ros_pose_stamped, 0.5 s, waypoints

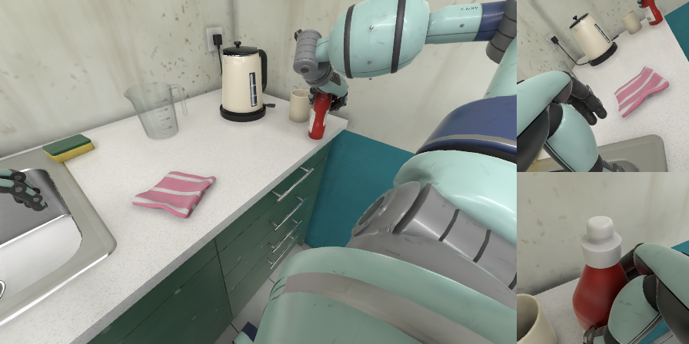R 370 -656 113, 43 -40 -81, -69 -72 0, 44, tips 15 18 124, 21 77 126, 4 76 125, -13 71 121. L 448 32 120, 9 -26 -96, -34 90 -27, 61, tips 15 -9 124, 21 -85 125, 4 -85 125, -12 -85 122. Camera 104 -64 348, 50 -58 -64, -75 -67 1
right_pose: {position: {x: 0.3697, y: -0.6560, z: 0.1128}, orientation: {x: 0.883, y: -0.355, z: 0.286, w: 0.113}}
right_gripper: {position: 0.0435}
right_thumb: {thumb_x: 0.0153, thumb_y: 0.0176, thumb_z: 0.1244}
right_index: {index_x: 0.0209, index_y: 0.0766, index_z: 0.1257}
right_middle: {middle_x: 0.0037, middle_y: 0.0757, middle_z: 0.1254}
right_ring: {ring_x: -0.0129, ring_y: 0.0713, ring_z: 0.1212}
left_pose: {position: {x: 0.4476, y: 0.0324, z: 0.1197}, orientation: {x: -0.180, y: 0.974, z: -0.136, w: 0.023}}
left_gripper: {position: 0.0609}
left_thumb: {thumb_x: 0.0154, thumb_y: -0.0088, thumb_z: 0.1244}
left_index: {index_x: 0.0208, index_y: -0.0846, index_z: 0.1255}
left_middle: {middle_x: 0.0039, middle_y: -0.0847, middle_z: 0.1255}
left_ring: {ring_x: -0.0122, ring_y: -0.0848, ring_z: 0.1218}

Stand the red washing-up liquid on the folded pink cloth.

right_pose: {position: {x: 0.3731, y: -0.6453, z: 0.1398}, orientation: {x: 0.886, y: -0.343, z: 0.291, w: 0.111}}
right_gripper: {position: 0.0286}
right_thumb: {thumb_x: 0.0183, thumb_y: 0.0526, thumb_z: 0.1134}
right_index: {index_x: 0.0202, index_y: 0.0536, index_z: 0.1197}
right_middle: {middle_x: 0.0043, middle_y: 0.0617, middle_z: 0.1214}
right_ring: {ring_x: -0.0125, ring_y: 0.0674, ring_z: 0.1202}
left_pose: {position: {x: 0.4474, y: 0.0328, z: 0.1197}, orientation: {x: -0.180, y: 0.974, z: -0.136, w: 0.023}}
left_gripper: {position: 0.0608}
left_thumb: {thumb_x: 0.0153, thumb_y: -0.0090, thumb_z: 0.1244}
left_index: {index_x: 0.0214, index_y: -0.0846, index_z: 0.1259}
left_middle: {middle_x: 0.0034, middle_y: -0.0844, middle_z: 0.1253}
left_ring: {ring_x: -0.0120, ring_y: -0.0843, ring_z: 0.1219}
